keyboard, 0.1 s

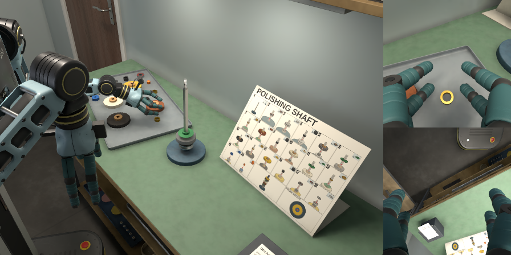R -208 459 451, 0 100 0, -20 0 98, 112, tips 19 -66 131, 19 66 131, -19 66 131, -19 -66 131. L -143 734 1122, 86 50 9, 10 0 -100, 38, tips 19 27 131, 19 -27 131, -19 -27 131, -19 28 131. Base. Camera 812, 0 60 80, 100 0 0

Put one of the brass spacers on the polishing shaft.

L> f10
